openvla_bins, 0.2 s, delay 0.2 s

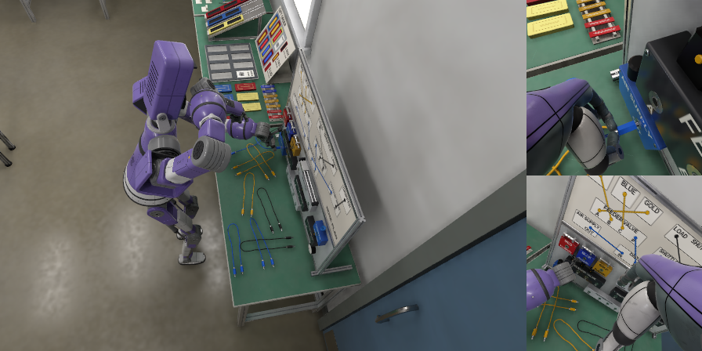R -123 -218 1378, -8 52 85, 98 -12 17, 72, tips 15 -12 123, 15 106 124, 6 44 74, -10 40 66. L 65 -143 1871, 38 72 58, 18 56 -81, 0, tips 17 -37 106, 19 -53 108, 6 -45 63, -10 -43 56. Base. Camera 1576, 8 -52 -85

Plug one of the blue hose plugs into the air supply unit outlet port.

128 128 128 128 128 128 190 128 128 128 128 128 128 128 128 128 128 128 128 128 128 128 128 128 128 1 128 128 128 128 128 128 128 128 128 128 128 128 128 128 128
